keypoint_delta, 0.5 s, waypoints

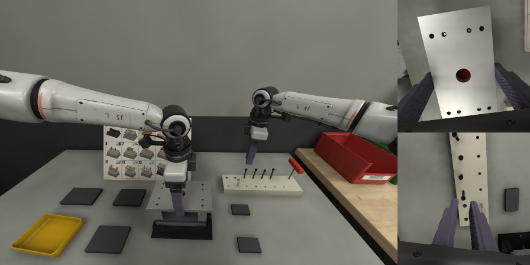R 210 379 416, 0 100 0, -27 0 -96, 19. L -52 387 261, 0 100 0, 3 0 100, 100. Base. Camera 528, 0 51 86, 100 0 0

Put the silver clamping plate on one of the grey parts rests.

R500500500 L501494500501500491501500511
